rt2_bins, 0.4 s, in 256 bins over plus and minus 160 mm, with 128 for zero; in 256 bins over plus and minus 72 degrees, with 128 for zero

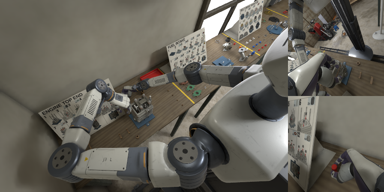R 631 146 44, -13 60 -79, 98 21 0, 7, tips 15 31 124, 15 62 125, 7 44 65, -10 42 58, -21 40 53. L 447 230 230, 0 0 -100, 61 79 0, 13, tips 16 -26 124, 21 -67 126, 6 -43 74, -9 -40 66, -22 -40 60. Base. Camera 88 344 950, 44 -31 -84, -58 -82 0

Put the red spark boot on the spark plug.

0 125 123 151 128 128 131 255 128 128 128 128 128 128 128 128 128 128 128 128 128 128 128 128 128 128 128 128 128 220 128 128 128 128 128 128 128 128 128 128 128 128 128 128 128 128 128 128
